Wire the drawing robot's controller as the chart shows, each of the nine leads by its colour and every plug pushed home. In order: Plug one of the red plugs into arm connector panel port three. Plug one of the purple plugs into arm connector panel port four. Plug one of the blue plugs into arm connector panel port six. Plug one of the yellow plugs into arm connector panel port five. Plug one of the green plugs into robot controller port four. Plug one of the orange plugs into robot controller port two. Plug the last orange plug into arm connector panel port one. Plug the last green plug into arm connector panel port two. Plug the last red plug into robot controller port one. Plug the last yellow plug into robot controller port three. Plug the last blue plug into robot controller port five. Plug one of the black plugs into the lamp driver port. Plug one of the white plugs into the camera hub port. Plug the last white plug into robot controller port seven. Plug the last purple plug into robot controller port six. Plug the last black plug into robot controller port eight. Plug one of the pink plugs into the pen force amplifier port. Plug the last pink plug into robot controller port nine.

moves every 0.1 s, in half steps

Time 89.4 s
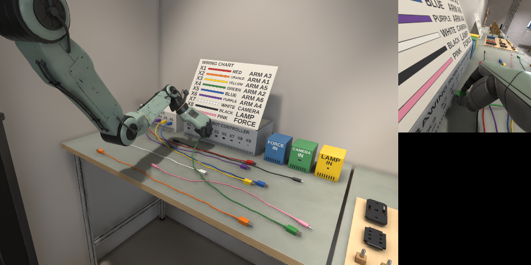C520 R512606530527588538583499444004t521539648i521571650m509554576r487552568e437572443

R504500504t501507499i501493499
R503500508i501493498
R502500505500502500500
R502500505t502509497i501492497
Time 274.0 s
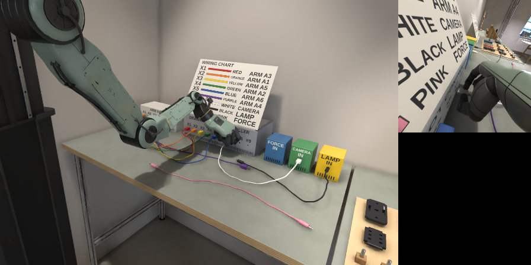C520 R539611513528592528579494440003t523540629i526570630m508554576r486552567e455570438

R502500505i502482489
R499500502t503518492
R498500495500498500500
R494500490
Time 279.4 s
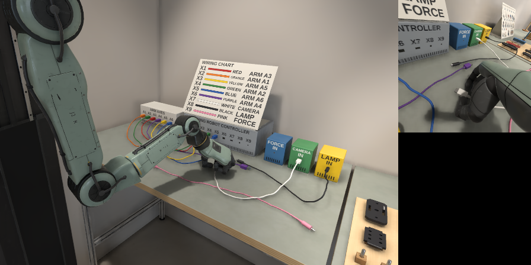C520 R523621472498593538599505491016t522531628i523581630m508552588r486549578e433591392

Rm500500502
hold
Rr500500501
hold
R500494500
R500482500
R499472493
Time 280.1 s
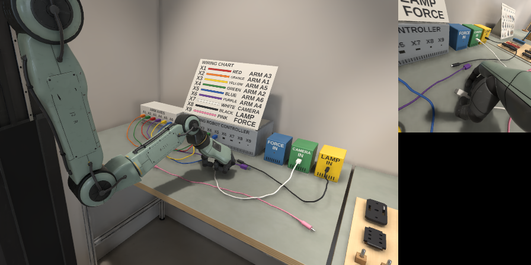C520 R523619472499593538599505491016t522532629i523581630m508552589r486549580e433591393

R497472483
R497478474
R498482468
R497492465
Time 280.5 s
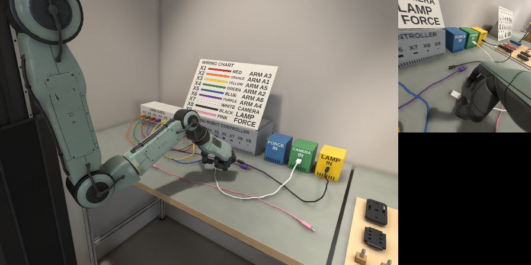C520 R522614467499593538599505491016t522532629i523581630m508552589r486549580e432591391

R498506468
R498510477
R498504490
hold
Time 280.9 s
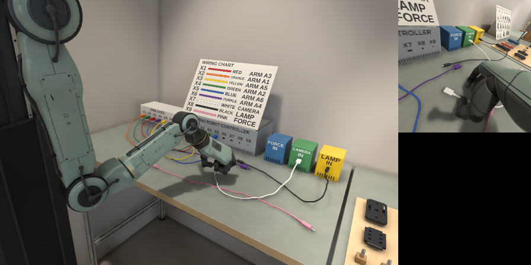C520 R522615462499593538599505491016t522532629i523581630m508552589r486549580e429591388

hold
hold
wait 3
R500504513500502500500
R500510527500506500500t500503499i500497499m500500499r500500499
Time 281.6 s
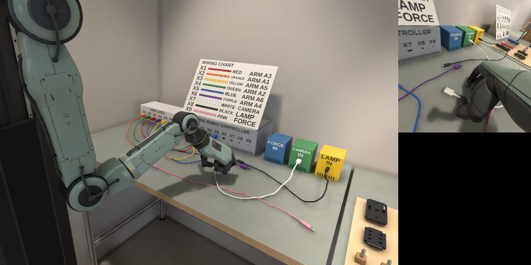C520 R522615463499593538599505490016t522532629i523581630m508552589r486549580e430591389

R498514539500508500500t500501500i500499500m499500500r500499500
R499516547500508500500t500501500i500499500r500500499
R499520533t500503499i500497499m500500498r500500498
R499522515500502500500t500499500i500499500m500500501r500501500
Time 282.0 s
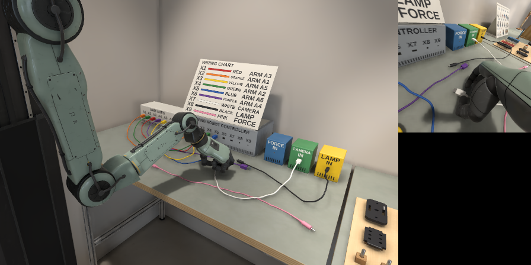C520 R522619471500593537599505485013t522534628i523579630m508552589r486548579e432591392

R500520504t500499501i500501501r500500501
R499516502
hold
hold
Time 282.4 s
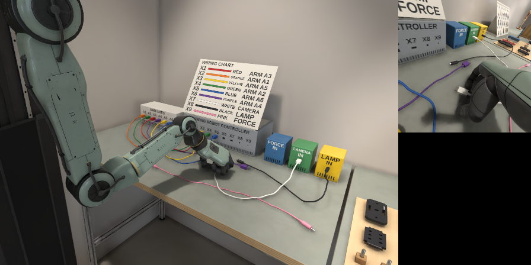C520 R522622472501593538599505485014t522533629i524579630m508552590r486548580e432591392

R500506500t500502500i500499501
Rt500505500i500496501
hold
Ri500496501
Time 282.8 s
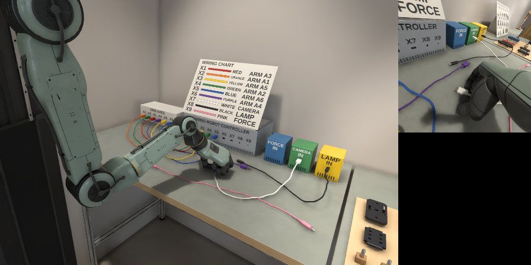C520 R522622472501593538599505485008t522537629i524576630m508552590r486548580e432591392

Rt500502500i500496501
Ri501496501
Rt500502499i501495500
Rt500499499i500498500
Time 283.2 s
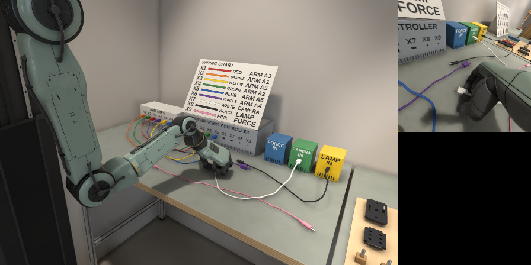C520 R522622472501593538599505485004t523539629i525572630m508552590r486548580e432591392

Rt500504497i500495497m500500498r500500499
Rt501511494i501490494m500499496r500500496
Rt502517492i503485492
Rt502515493m500500496r500500496
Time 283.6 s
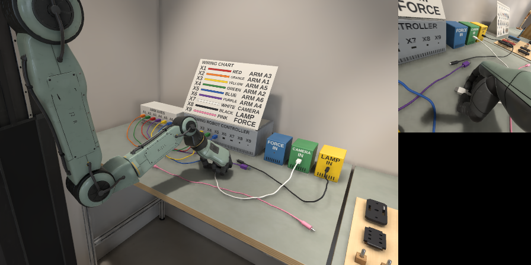C520 R522622472501593537599505485002t523540627i525571629m508552586r486549576e432591392

Rt502516493i503484493m501500496r500500497
Ri502484492m501500496r500500497
Rm500500496r500501497
R499502502m500500496r500501497
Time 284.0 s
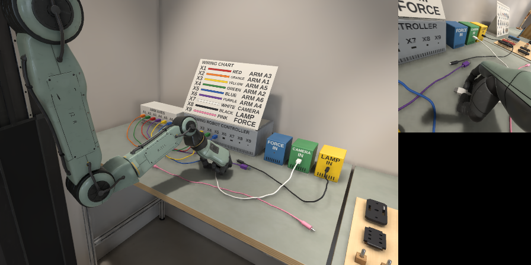C520 R522622472501593538599505485002t523540628i526571630m508552581r486549572e432591392

R497490501500504500500
R499472502500506500500m500501497r500501497
R503450508501512498500t501513494i501488493m500501497r500501497
R503440517499520497500t501508497i500492496m500501497r500501497
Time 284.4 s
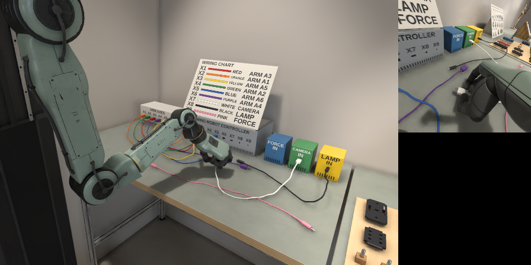C520 R522614473505592538597504477003t522540628i524571630m508553577r486550568e433591394

R506442537497526496500m500501498r500501498
R513450560497530496500t502510496i502490495r500501499
R517472582497534496500t502512494i502488493m500501500
R522492596496534496500t502514493i503487492
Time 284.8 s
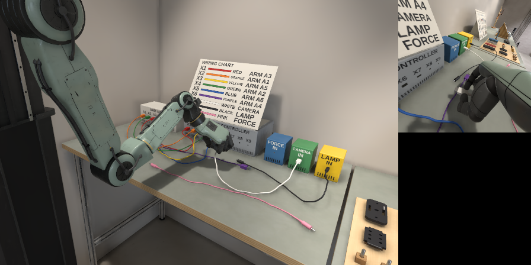C520 R526606487516593533589501454003t523540628i524571630m508554575r486551567e442587409

R525508590496530494500t502516492i503485491
R525516577498524495500i503484491r500500501
R522522555501516498500t502518492i503483491
R516520535500508500500
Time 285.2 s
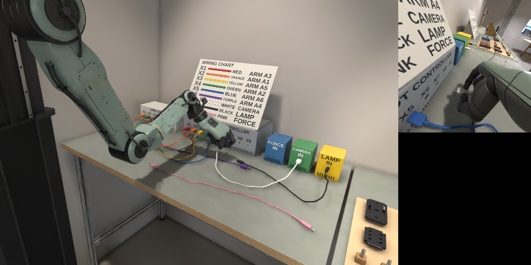C520 R531610503524593528580498440003t523540628i529570631m508554575r486552567e449579427

R511512514500504500500
Ri497483489
Rt502516492i495485491
Rt503512494i496488493m500500499r500501499
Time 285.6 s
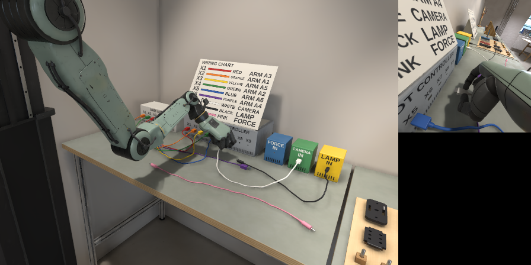C520 R532611504524593528580498439003t522540629i524571631m508554575r486552568e450577430

Rt503508497i500492495
hold
Rm500500501
hold
hold
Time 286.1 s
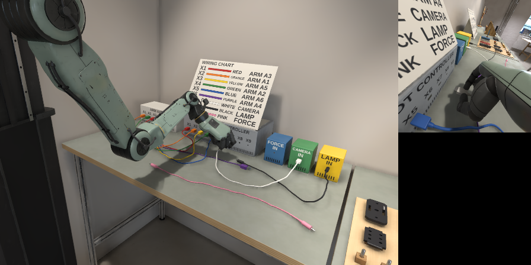C520 R532611504524593528580498440003t523540629i524571631m508554575r486552567e450577429

R505500509498500499500
R511498519496500500500
R518498527495500502500
R523498531495500502500
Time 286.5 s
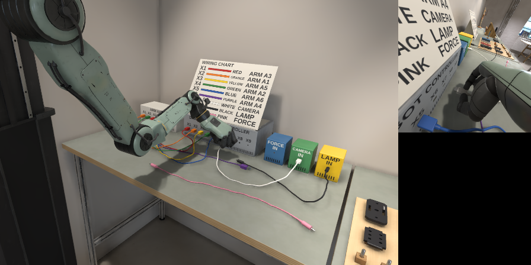C520 R535611507524594526580496440004t523540629i524571631m508554576r486552567e452574434

R520496528495500502500t501509496i501491495r500499501
R514496522496500500500t502511495i502489494
R507498512t501510496i502490495
Rt501508497i501492496
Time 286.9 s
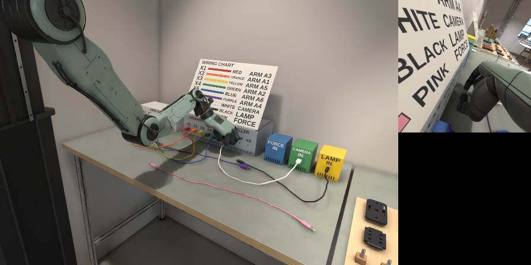C520 R538611512524595523580495440004t523540629i524571631m508554576r486552567e455569440

hold
hold
R502500501499500502500
R505500503496502503500
